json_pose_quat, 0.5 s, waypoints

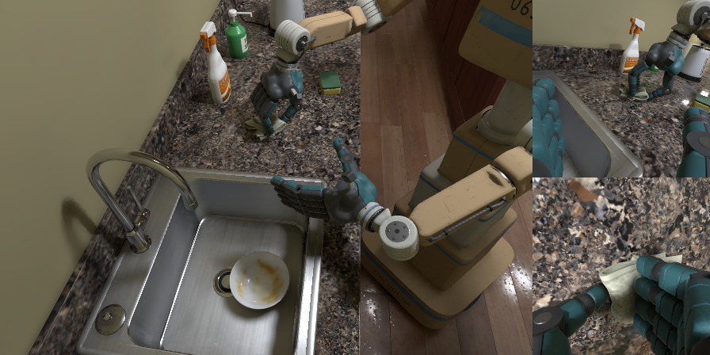R 499 -464 905, 24 -6 -97, 93 -26 25, 36, tips 0 -32 180, 43 29 183, 14 29 183, -14 29 183, -43 29 183. L 595 -168 989, 0 -99 -11, -97 -2 23, 156, tips 0 97 180, 43 -93 183, 14 -93 183, -14 -93 183, -43 -93 183. Camera 974 258 1650, -32 -56 -77, -81 58 -8
{"right": {"position": [0.499, -0.464, 0.905], "rotation": [0.100, 0.791, 0.598, 0.078], "gripper": 0.036, "thumb": [0.000, -0.032, 0.180], "index": [0.043, 0.029, 0.183], "middle": [0.014, 0.029, 0.183], "ring": [-0.014, 0.029, 0.183], "little": [-0.043, 0.029, 0.183]}, "left": {"position": [0.595, -0.168, 0.989], "rotation": [0.524, 0.583, -0.463, 0.414], "gripper": 0.156, "thumb": [0.000, 0.097, 0.180], "index": [0.043, -0.093, 0.183], "middle": [0.014, -0.093, 0.183], "ring": [-0.014, -0.093, 0.183], "little": [-0.043, -0.093, 0.183]}}

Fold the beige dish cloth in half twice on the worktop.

{"right": {"position": [0.496, -0.463, 0.902], "rotation": [0.100, 0.792, 0.598, 0.078], "gripper": 0.025, "thumb": [0.000, -0.027, 0.181], "index": [0.043, 0.024, 0.183], "middle": [0.014, 0.024, 0.183], "ring": [-0.014, 0.024, 0.183], "little": [-0.043, 0.024, 0.183]}, "left": {"position": [0.596, -0.167, 0.988], "rotation": [0.524, 0.582, -0.464, 0.414]}}
